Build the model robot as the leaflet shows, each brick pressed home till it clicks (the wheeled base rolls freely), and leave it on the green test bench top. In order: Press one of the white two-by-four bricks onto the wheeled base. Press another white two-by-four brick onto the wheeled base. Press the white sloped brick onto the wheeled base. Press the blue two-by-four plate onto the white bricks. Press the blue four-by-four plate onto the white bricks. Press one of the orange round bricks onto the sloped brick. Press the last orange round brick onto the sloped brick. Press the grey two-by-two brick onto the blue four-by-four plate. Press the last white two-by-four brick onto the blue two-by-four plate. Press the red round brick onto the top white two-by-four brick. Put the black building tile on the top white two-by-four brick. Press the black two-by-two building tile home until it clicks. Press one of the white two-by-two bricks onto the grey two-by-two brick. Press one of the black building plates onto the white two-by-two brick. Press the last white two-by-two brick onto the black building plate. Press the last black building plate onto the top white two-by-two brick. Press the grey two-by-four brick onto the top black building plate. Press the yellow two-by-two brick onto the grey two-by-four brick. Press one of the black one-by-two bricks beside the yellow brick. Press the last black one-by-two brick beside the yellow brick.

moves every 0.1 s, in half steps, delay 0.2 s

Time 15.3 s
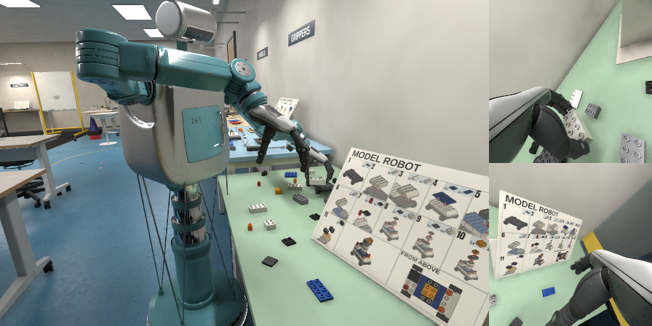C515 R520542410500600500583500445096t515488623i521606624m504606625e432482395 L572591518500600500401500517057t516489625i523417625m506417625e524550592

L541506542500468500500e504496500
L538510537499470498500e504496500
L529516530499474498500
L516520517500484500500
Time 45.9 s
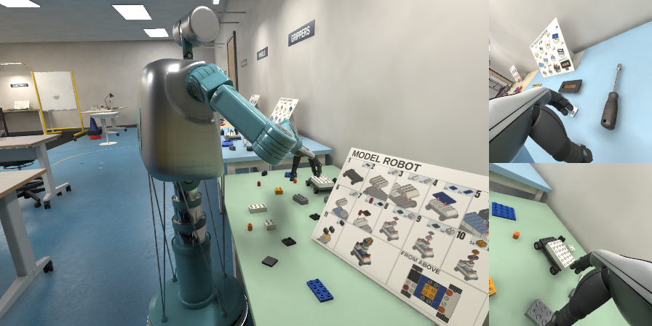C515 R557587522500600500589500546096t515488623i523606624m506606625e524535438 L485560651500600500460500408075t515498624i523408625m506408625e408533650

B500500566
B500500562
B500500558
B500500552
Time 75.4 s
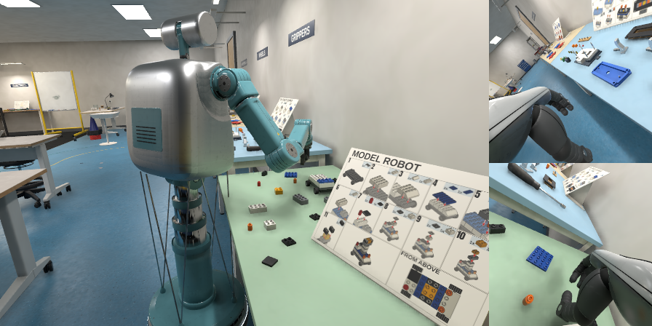C515 R565591574500600501536499593009t517529606i518563607m506543574e530558488 L427560661499600500503500400075t515498624i523408625m506408625e358534628

R471542575500484500500m501500500
R478550552500486500500
R485554533502488499500
R493548516502492499500
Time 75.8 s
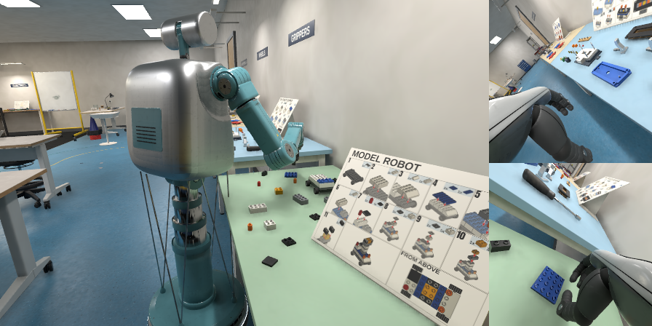C515 R558599591500600499524501597009t517529606i518564607m506544574e529560501 L427560661500600500503500400075t515498624i523408625m506408625e358534628

R499536506500496500500
R500520500
hold
hold
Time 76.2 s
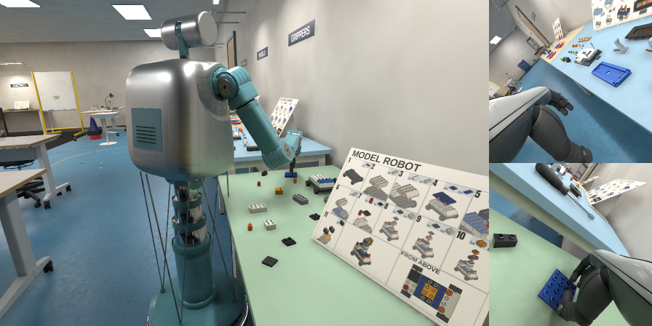C515 R557608594500600499519501598009t517529606i518564607m507544574e528561504 L427560661500600500503500400075t515498624i523408625m506408625e358534628

hold
R500508500
R500516500501498502500
R498518501
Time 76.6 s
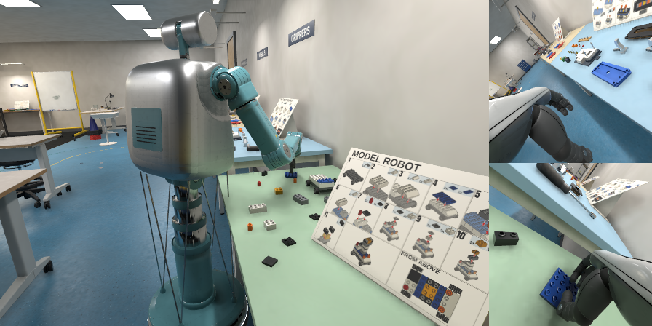C515 R556609594500600500519500598009t517529606i518564607m507544574e528561503 L427560661500600500503500400075t515498624i523408625m506408625e358534628

R500514500
R500508500
hold
Rt500500501
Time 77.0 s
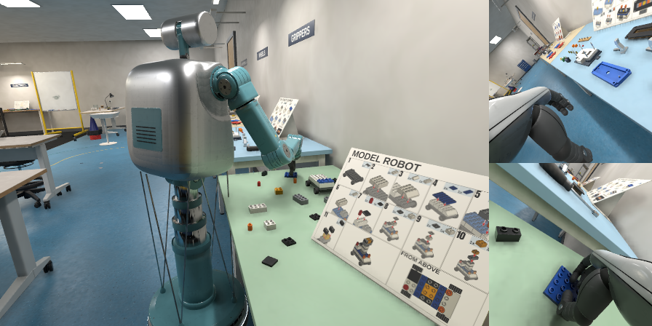C515 R556611594500600500518500598009t518530606i518564607m507544574e528561504 L427560661500600500503500400075t515498624i523408625m506408625e358533628

hold
Rt500502501i500498501
Rt500505500i500495500
Rt500500501
Rt500499500i500499500
Rt501502499i501497498m500500499
Rt501506497i501495497m500500497
Rt500508497i501493496
Rm500500497
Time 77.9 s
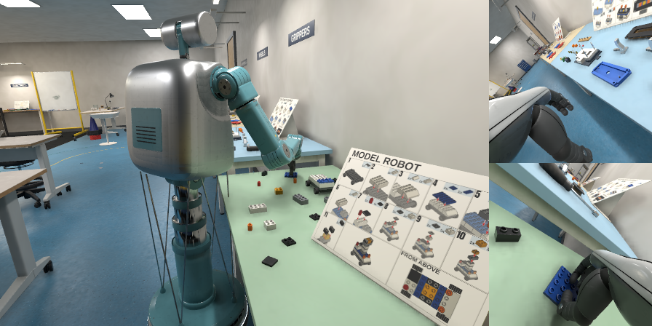C515 R556611594500600500518500598008t518530606i518562608m507544574e528561504 L427560661500600500503500400075t515498624i523408625m506408625e358534628

Rm500500497
Rt501507497m500500497
Rm500500497
R500502500500502500500
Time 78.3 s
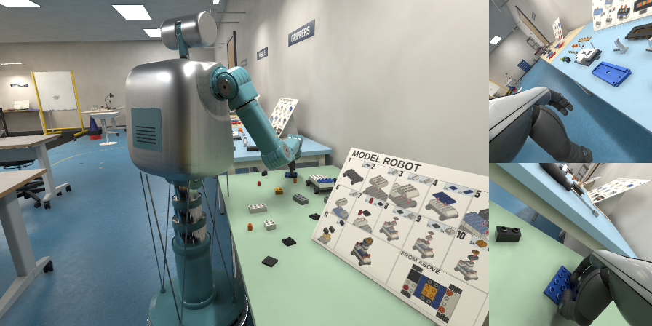C515 R556611594500600500518500598007t518531606i518562608m507544569e528561504 L427560661500600500503500400075t515498624i523408625m506408625e358534628

R499486498500506500500m500500497
R501464497500512500500
R505444492500522500500t500505498i501495498m500500497
R508436486500530500500t500503499i501496499m500501498
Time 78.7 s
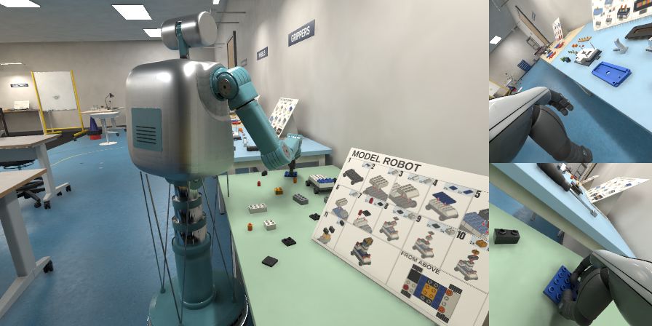C515 R556608594500600500523500597007t518531606i518562608m507544566e527561503 L427560661500600500503500400075t515498624i523408625m506408625e358534628

R512438474500534500500i501496498
R516444462500536500500t500504498
R521454451499536498500i501495497
R526464444499534498500t500505497i501494497m500500499e485506476
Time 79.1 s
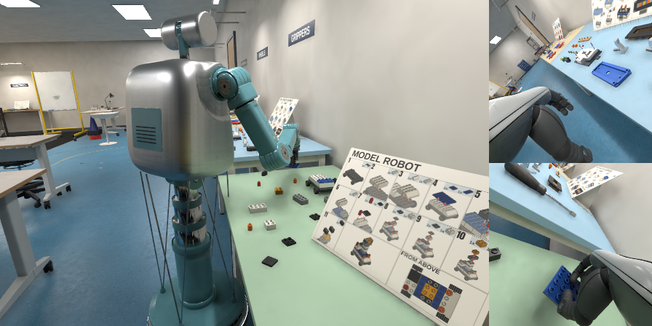C515 R559595588500600501545500589008t518531607i518562608m507545564e525562500 L427560661500600500503500400075t515498624i523408625m506408625e358534628

R528476440500534500500t500506497i501493497
R527484438500536500500t500507497i501493496
R528490435498536501500
R530496434498534501500t501508497i502492496
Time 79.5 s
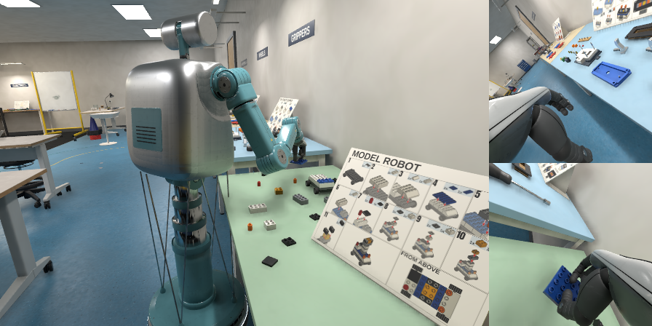C515 R565589576500600501567499574007t517531607i518562608m507545563e522564494 L427560661500600500503500400075t515498624i523408625m506408625e358534628

R530500434500534500500
R530500434499536498500t501506497i501494497
R530502434497536499500t500505498
R530504434500534500500t500504498i500495498
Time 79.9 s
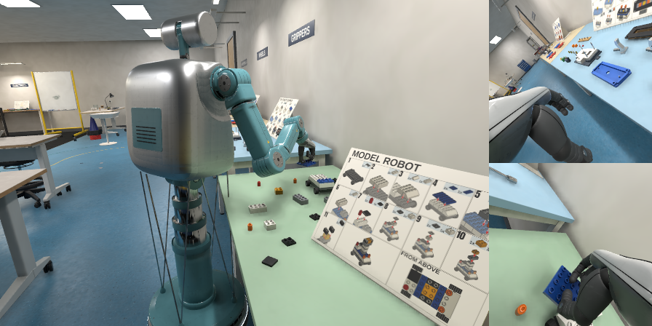C515 R571588561500600501584500554007t518531607i518562608m507545563e518564488 L427560661500600500503500400075t515498624i523408625m506408625e358534628

R530508434500534500500m500500501
R529512437498534501500
R524520445498532501500
R517526456499528498500m500500501
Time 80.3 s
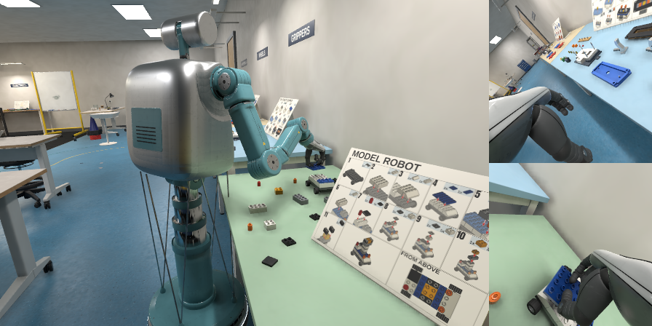C515 R578589547500600501595500531007t518531607i518562608m507545564e514565484 L427560661500600500503500400075t515498624i523408625m506408625e358534628

R510526475499518498500
R504524491500510500500
R502516499m500500499
hold
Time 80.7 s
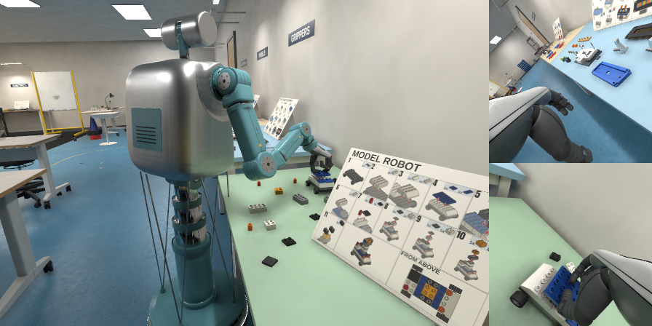C515 R580595541500600501599500516007t518531607i518562608m507545564e510566483 L427560661500600500503500400075t515498624i523408625m506408625e358534628

hold
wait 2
R498502501500496500500
R498504501500494500500
R498510501
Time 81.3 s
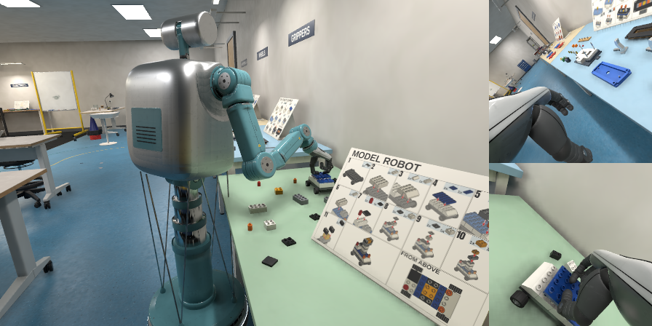C515 R580596541500600501599500516007t518531607i518562608m507545563e510566483 L427560661500600500503500400075t515498624i523408625m506408625e358534628

R500514500
R500514500
R499514498
R499520498t500505498i501494497
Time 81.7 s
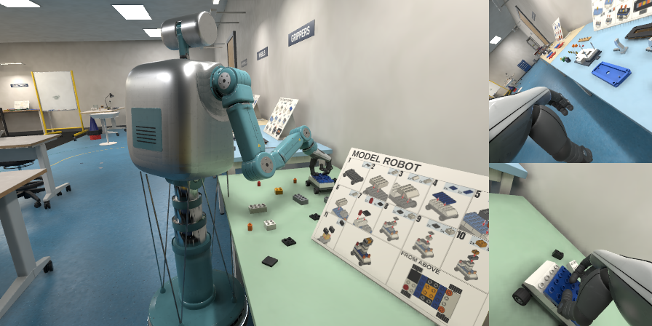C515 R580597541500600501598500518007t518531606i518562608m507545563e509566482 L427560661500600500503500400075t515498624i523408625m506408625e358533628

R499526498t500506498i501493497
R501530497
R501534497t501507498i502492497
R501536497
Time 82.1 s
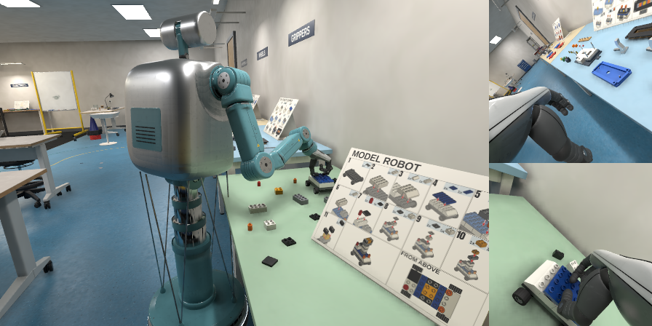C515 R580598542501600502598499518007t518531606i518562608m507545563e509566482 L427560660500600500503500400075t515498624i523408625m506408625e358533627

R501538497m500501499
hold
R501538494
hold
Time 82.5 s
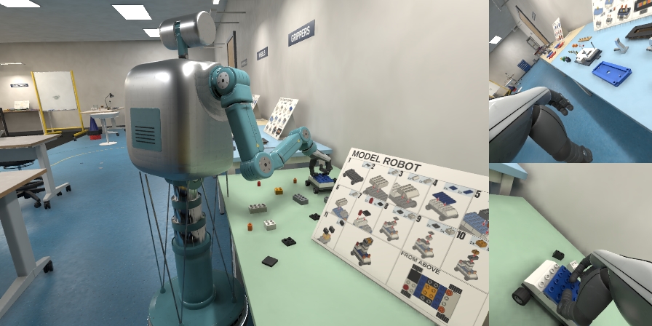C515 R580598542501600502598498518008t518531606i518562607m507545563e509566483 L427560660500600500503500400075t515498624i523408625m506408625e358534627

R501540494
hold
hold
R500538496496500505500
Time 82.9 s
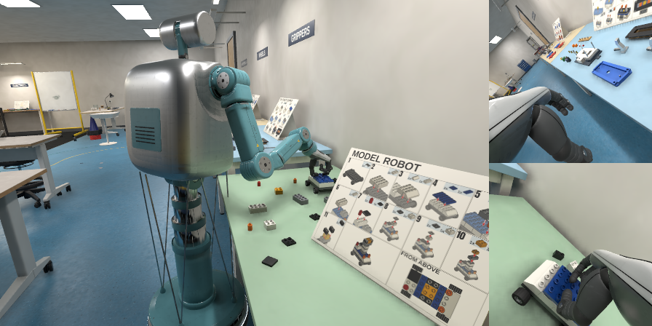C515 R580598542501600502598498518008t518530606i518562607m507545562e509566483 L427560660500600500503500400075t515498624i523408625m506408625e358534628

hold
hold
hold
R501538494497500507500
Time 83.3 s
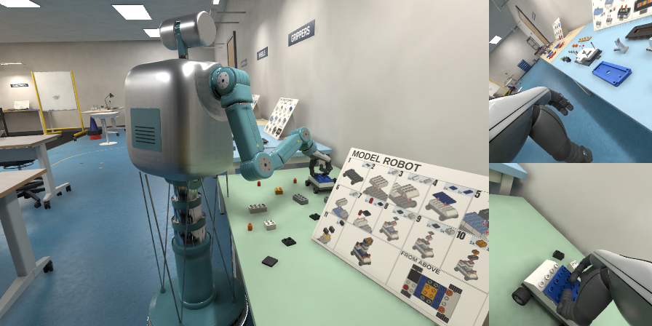C515 R580598542501600502598498518008t518530606i518562607m507545562e509566483 L427560660500600500503500400075t515498624i523408625m506408625e358534628

R501540494496500512500
R501540494493500516500
R502540496493500516500
R502538496493500516500
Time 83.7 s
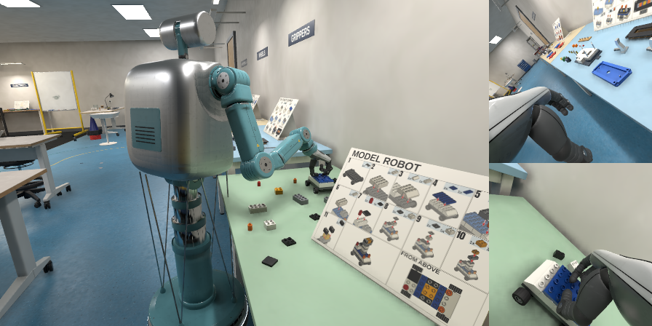C515 R580598542498600502598502518008t518530606i518562607m507546562e511566484 L427560660500600500503500400075t515498624i523408625m506408625e358534628

R501538494493500516500
R501538494495500515500
R500540493
R499540494495500510500
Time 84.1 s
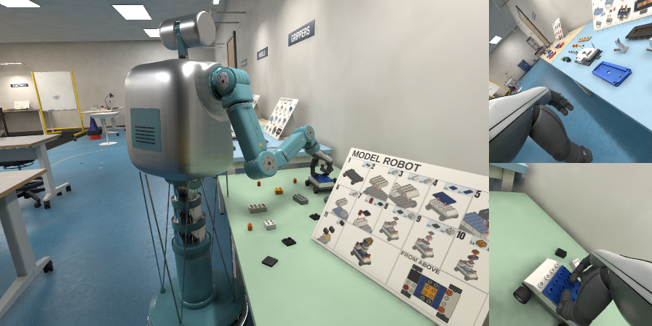C515 R580598542492600500598508518009t519529607i519561606m507546562e513565485 L427560660500600500503500400075t515498624i523408625m506408625e358534628

hold
hold
hold
hold
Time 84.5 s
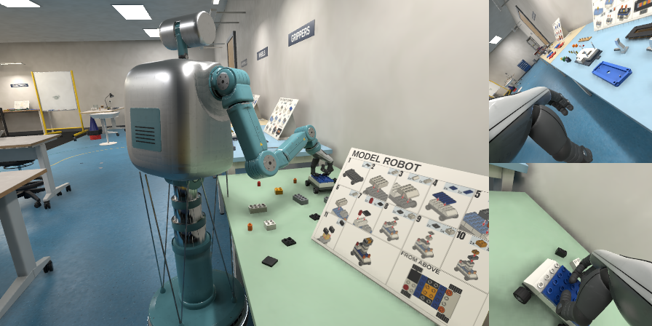C515 R581598542491600501598509518009t519529607i519560606m507546562e513565485 L427560660500600500503500400075t515498624i523408625m506408625e358534628

R497540495495500503500
R497540495497500495500
R494540494498500489500
R494540494499500487500
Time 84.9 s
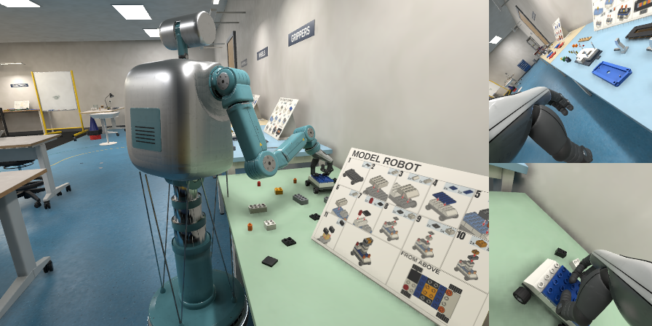C515 R581599542495600501598505518009t519529607i519561606m507546562e512566484 L427560660500600500503500400075t515498624i523408625m506408625e358534628

R495540496499500484500
R497540495501502483500
R497540495500502486500
R499540494499500491500
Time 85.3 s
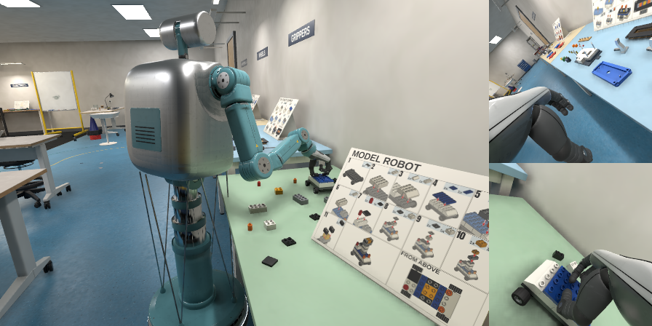C515 R580598542506600502598493518007t519532605i519563609m507546562e507566482 L427560660500600500503500400075t515498624i523408625m506408625e358534628

hold
R495538496
hold
hold
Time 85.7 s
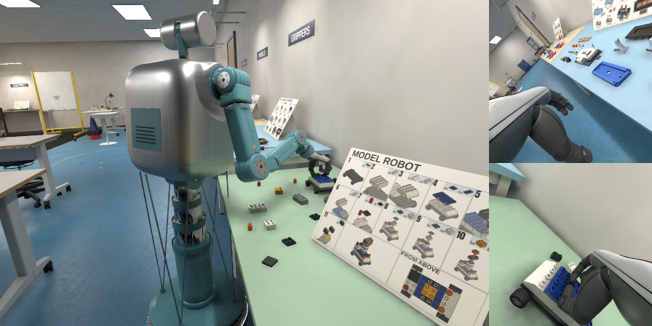C515 R581599542511599503598489518002t520536602i519562608m507545562e505567481 L427560660500600500503500400075t515498624i523408625m506408625e358534628

R497538495
hold
hold
hold
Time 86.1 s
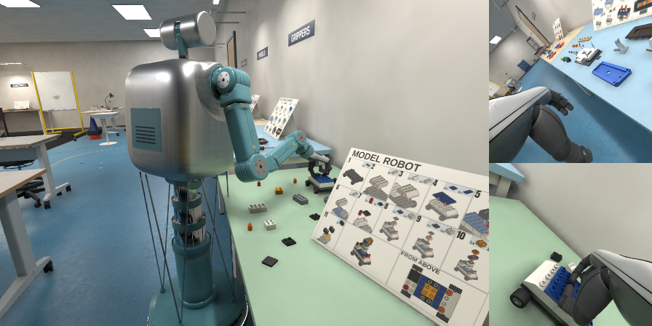C515 R580599542511599503598488518002t520537601i519562608m507545562e504567481 L427560660500600500503500400075t515498624i523408625m506408625e358534628

R501512497498500501500t498501503m500499501
R498518497t498497504i500497499m500499505
R496518498t498493505i499502499m500499508
R495514496t498492505i499504500m499501508
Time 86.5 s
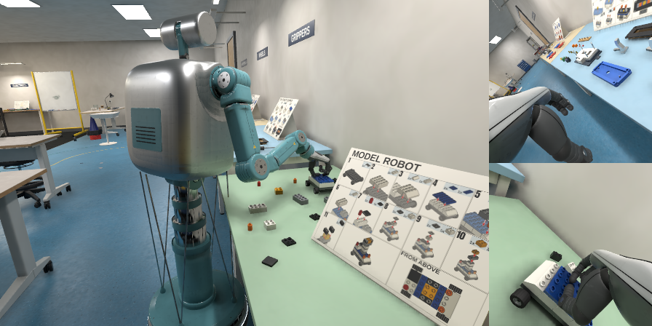C515 R581599542511599503598489517001t520537602i519561608m507545564e504567481 L427560661500600500503500400075t515498624i523408625m506408625e358534628

R496512498t498490506i499504500m499500506
R496510498t498489505m500500502
R496498498t498489505i499503500m500500502
R497482499t499489504i500502500m500500501
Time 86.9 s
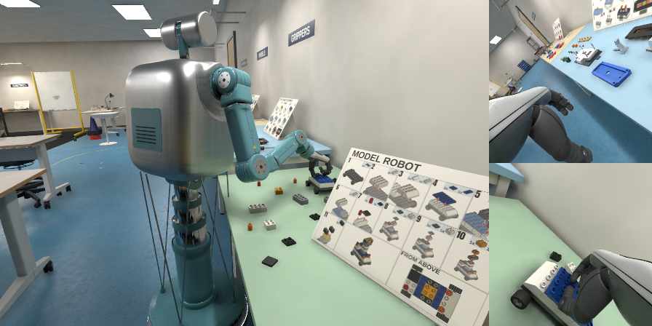C515 R581598541511599503598489517006t518534604i518564608m506544572e504567481 L427560661500600500503500400075t515498624i523408625m506408625e358534628

R498468501t499492503i500500499
R498462501t500498501i500499500m500499501
R500474500t501504499
Rt501505498
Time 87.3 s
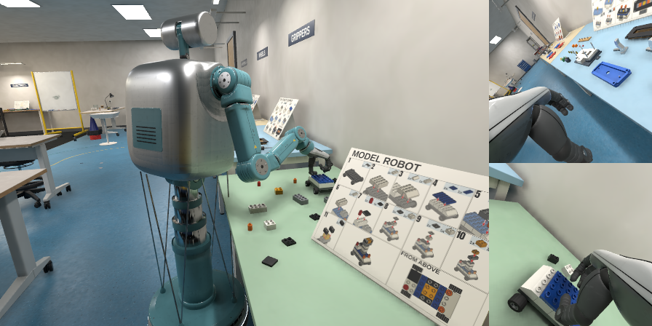C515 R580593541511599503598489518016t517523608i517566607m506544574e506566481 L427560661500600500503500400075t515498624i523408625m506408625e358534628

R500500500
Rt500502499
hold
Rt500498503i499504506
Rt501487514i498516515
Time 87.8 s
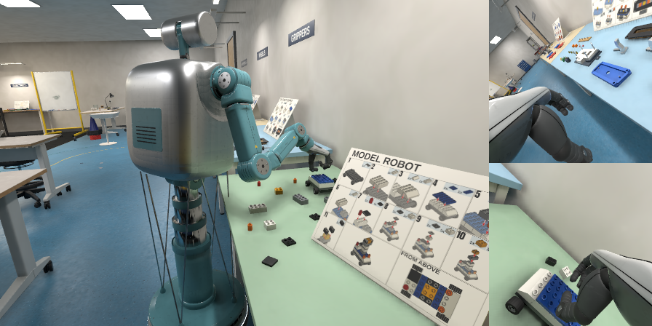C515 R580591541511599503598489518011t517529606i517565608m506543574e506566481 L427560661500600500503500400075t515498624i523408625m506408625e358533628

Rt500473518i497530516
Rt499466512i499533508
Rt499474503
Rt498486499i501509498
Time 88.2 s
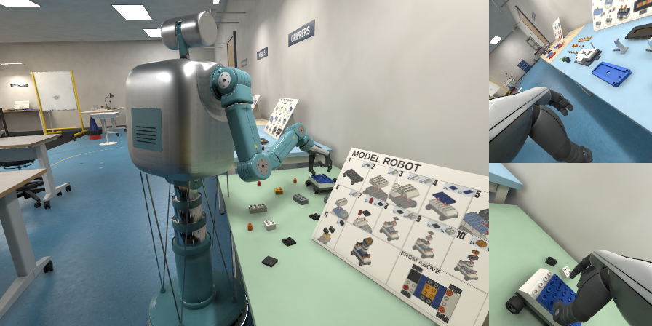C515 R580591541511599503598489518052t517503624i514597625m506543574e506566481 L427560661500600500503500400075t515498624i523408625m506408625e358534628

Rt498493499
hold
hold
R496500505498498501500t500504501i500498500
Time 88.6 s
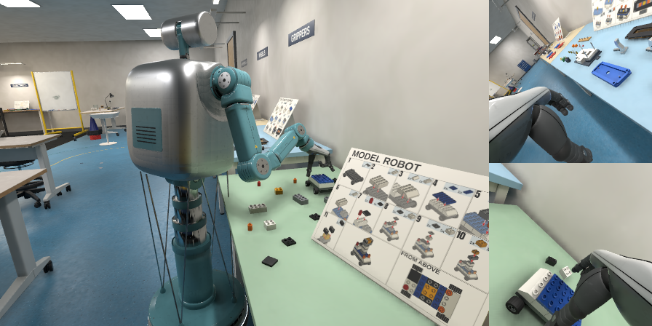C515 R580591541511599503598489518070t515488623i515602625m506543574e506566481 L427560661500600500503500400075t515498624i523408625m506408625e358534628

R490500511498494501500t500510501i500492500
R485498517499492503500t500513501i500490500
R481500519499492503500t500512501
R479500523499492503500i500491499
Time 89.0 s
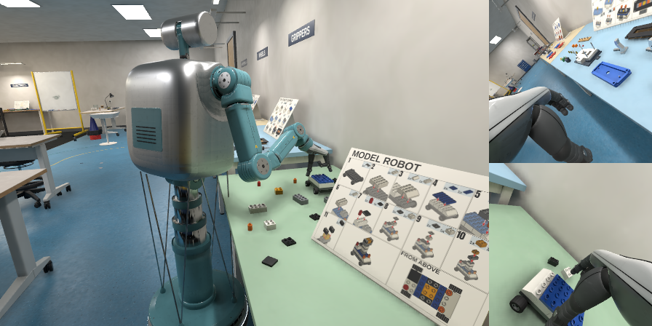C515 R578591543509600502597490521057t515496625i515593626m506543574e506566482 L427560661500600500503500400075t515498624i523408625m506408625e358534628

R476500527499490503500t500505499i500489500
R472500531499488503500t500509499i500488500
R469502534498486504500t500510500i500488500
R467504537498486504500t500510500i500495500
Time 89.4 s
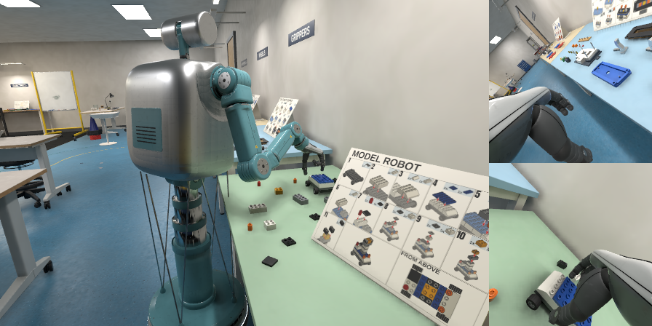C515 R573591549508600502596492528040t515507625i515580626m506543574e506567484 L427560661500600500503500400075t515498624i523408625m506408625e358534628

R467504537498486504500t500510500i500495500
R466506536498486504500t500509500e504502510
R467508535499486503500t500500499i500495500
R472510531499486503500t501504499i501491498m500500498
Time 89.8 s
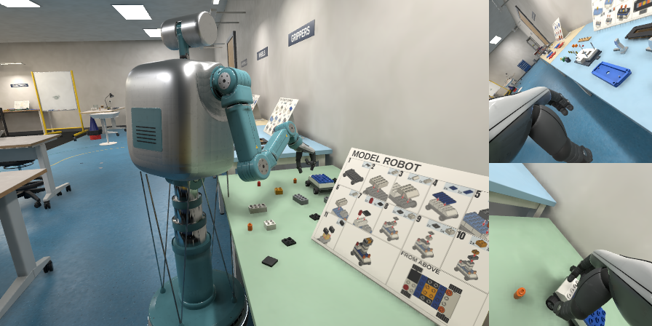C515 R565592557505600501592495539024t515519625i515573626m506543574e506568486 L427560661500600500503500400075t515498624i523408625m506408625e358534628

R475512528500488504500t500503500i500499500m500500501
R477512524499490506500t500505500i500497500m500501500
R482514521499490503500t499500501i499504501m500500501
R485516517499492503500t499500500
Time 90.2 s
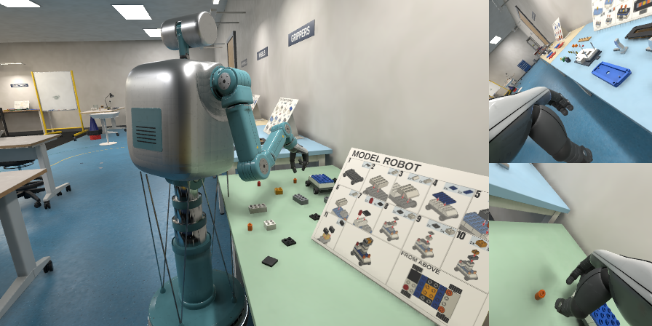C515 R559594563502600500588498547018t515522624i516569625m506543574e506568488 L427560661500600500503500400075t515498624i523408625m506408625e358534628

R487518513499494503500
R492516510501494502500
R496516505501494502500
R498516501t501500500
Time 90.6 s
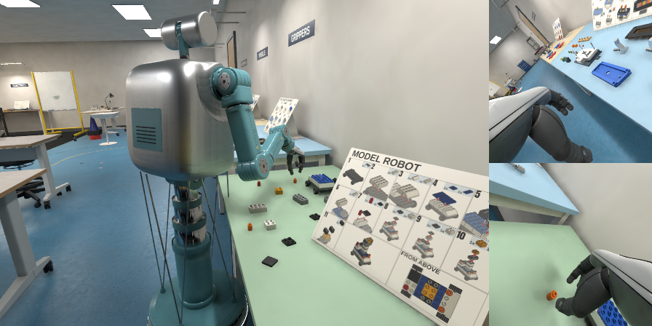C515 R557598566501600500586499551020t515522624i515571626m506543574e505568489 L427560661500600500503500400075t515498624i523408625m506408625e358534628

R500514500498498501500
hold
hold
hold
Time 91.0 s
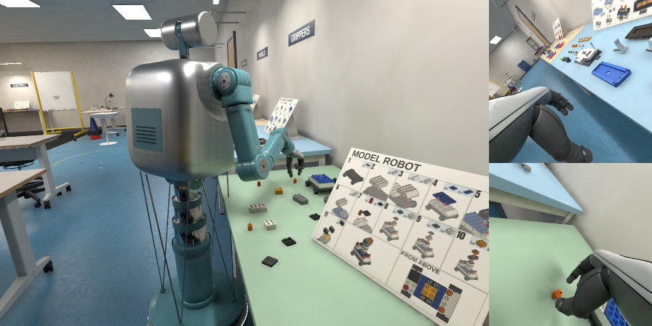C515 R556601566500600499585501553020t515522624i515571626m506543574e505568489 L427560661500600500503500400075t515498624i523408625m506408625e358534628

R500512500t500505500i500494500
R500526500502500499500
R500530500i500494500
R499524498t499504500i500494500
R499514498i500494500
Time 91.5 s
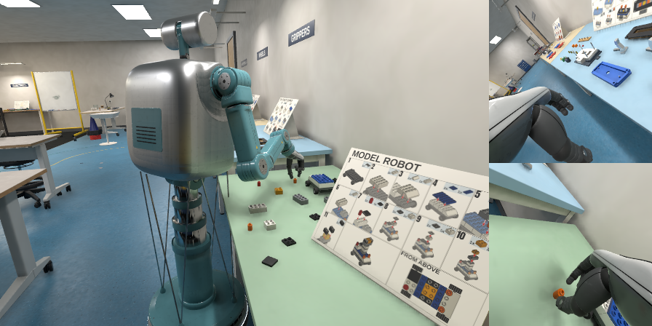C515 R557604566500600500585500553013t516526624i515566626m506543574e504568488 L427560661500600500503500400075t515498624i523408625m506408625e358534628

R500506500t500504500i501494500
Rt500504500i501493500
Rt500504500i501494500
Rt500502499i500496498
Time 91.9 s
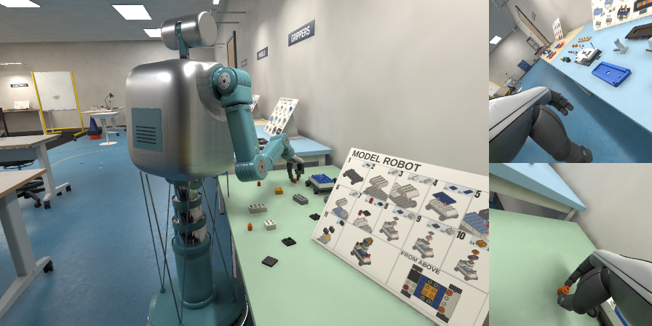C515 R556607566500600500585500553006t515530624i516559626m506543574e504568488 L427560661500600500503500400075t515498624i523408625m506408625e358534628

Rt501509497i501490496m500500498
R500498500t502516495i503485494m500500497
R500480500500502500500t502518495i503484494m500500497
R502458499500506500500t502517495m500500497
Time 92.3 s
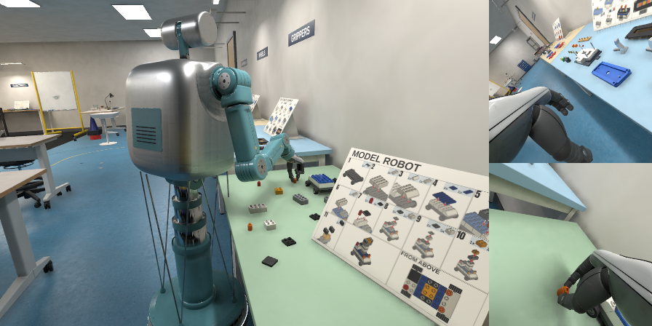C515 R556607566500600500585500553004t515531624i516557625m506543572e504568488 L427560661500600500503500400075t515498624i523408625m506408625e358534628

R507440496500514500500i502483493m500500497
R516432492499520498500m500500497
R529434486499520498500m500500497
R541446479499520498500
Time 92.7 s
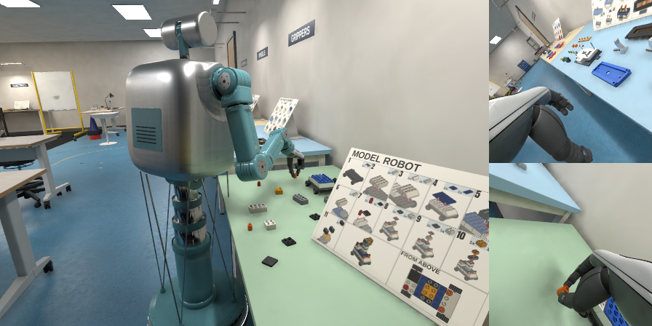C515 R558597565500600501588499547003t515532624i516557625m506544569e505569491 L427560661500600500503500400075t515498624i523408625m506408625e358534628

R556464472499520498500m500500497
R567480468499520498500
R575492462499522498500m500500497e536490501
R577500461501524497500
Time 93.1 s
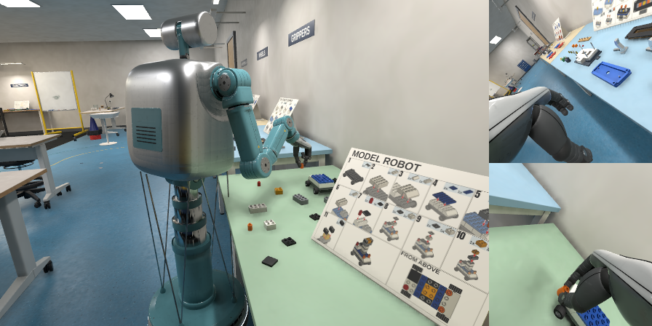C515 R568587560502600500594498533003t515532624i516557625m506544566e510568495 L427560661500600500503500400075t515498624i523408625m506408625e358534628

R566510466501520497500
R548516475499516498500m500501499
R528520487499510498500
R510522496
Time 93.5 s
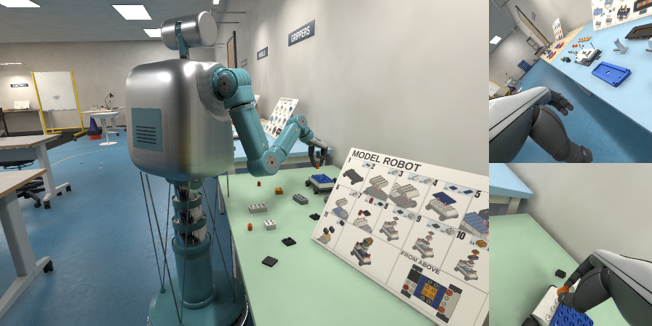C515 R583588553502600500598498518003t515532624i516557625m506544564e515566495 L427560661500600500503500400075t515498624i523408625m506408625e358534628

R502516499500502500500
hold
hold
hold
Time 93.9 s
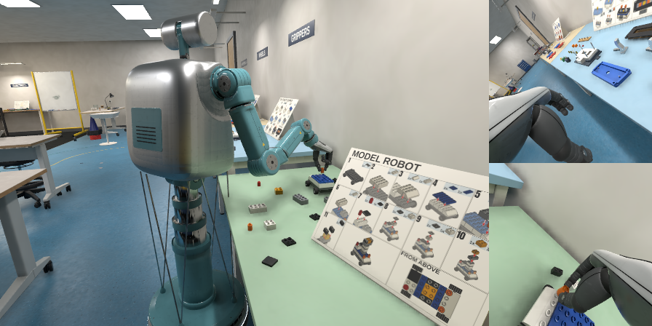C515 R585591552503600499599497514004t515532624i516557625m506545563e515566495 L427560661500600500503500400075t515498624i523408625m506408625e358534628

R498500501
R496500500
R497502499
R497506499
R500508500
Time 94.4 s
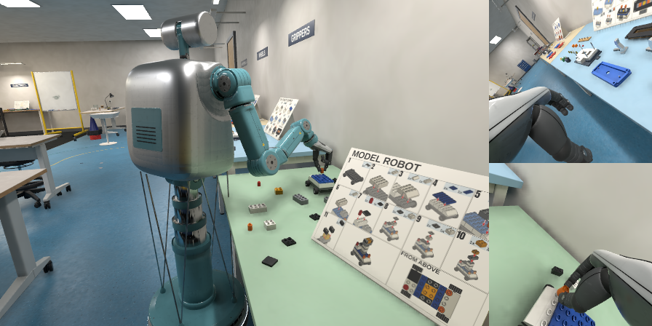C515 R585591552503600499599497514004t515532624i516557625m506545563e515567495 L427560661500600500503500400075t515498624i523408625m506408625e358534628

R500508500
R500508500502500499500
R500510500
R500510500
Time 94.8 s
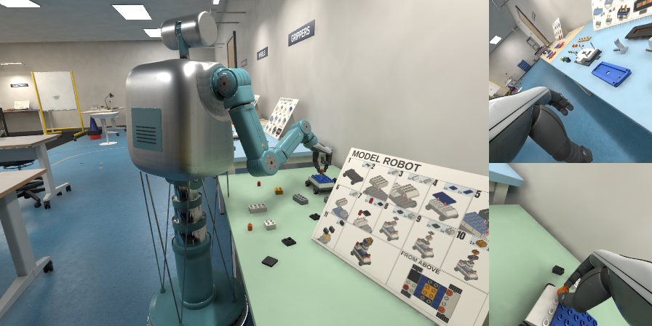C515 R585593552503600500599497514004t515532624i516557625m506545563e514567495 L427560661500600500503500400075t515498624i523408625m506408625e358534628

R500510500
hold
R500506500
R500508500
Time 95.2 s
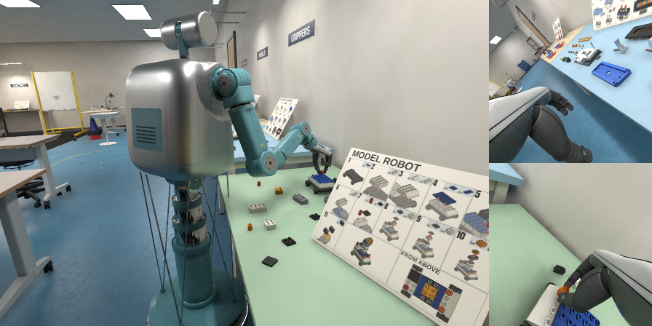C515 R585594552503600500599497514004t515532624i516557625m506545563e513567495 L427560661500600500503500400075t515498624i523408625m506408625e358534628

hold
R499508498
hold
hold
